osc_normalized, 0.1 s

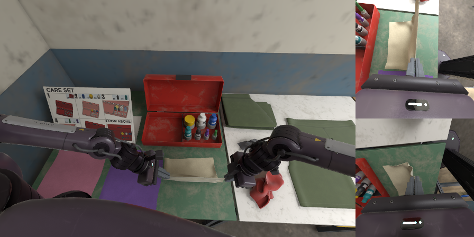R 369 -107 137, -7 25 -97, -96 -26 1, 2. L 306 126 142, 15 -55 -82, -97 -26 0, 2. Base. Head 17 52. Camera 127 23 758, 59 18 -79, 30 -96 0

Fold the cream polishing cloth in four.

[-0.022, -0.010, -0.019, 0.000, 0.000, 0.000, 1.00, -0.019, -0.004, -0.020, 0.000, 0.000, 0.000, 1.00, 0.000, 0.000, 0.000, 0.000, 0.000]
